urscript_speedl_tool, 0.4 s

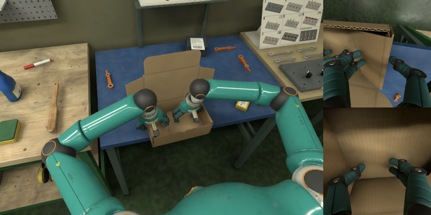R 124 737 543, -10 98 20, -96 -4 -29, 55, tips 0 -37 146, 12 35 147, -12 35 146. L -16 694 462, 9 96 25, -95 16 -26, 58, tips 0 36 145, 12 -42 146, -12 -35 147. Base. Camera 1608, 2 78 63, 100 -3 0

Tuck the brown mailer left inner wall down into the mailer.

speedl(in_tool([0.000, 0.000, -0.001, 0.00, 0.00, 0.00]), a=5) # right
rq_move(141) # right
set_thumb([0.000, 0.000, 0.000]) # right
set_index([0.000, 0.000, 0.000]) # right
set_middle([0.000, 0.000, 0.000]) # right
speedl(in_tool([0.002, 0.012, 0.017, -0.06, -0.01, 0.01]), a=5) # left
rq_move(151) # left
set_thumb([0.000, -0.014, 0.000]) # left
set_index([0.000, 0.000, 0.000]) # left
set_middle([0.000, -0.009, 0.001]) # left
set_base([0.000, 0.000, 0.000])
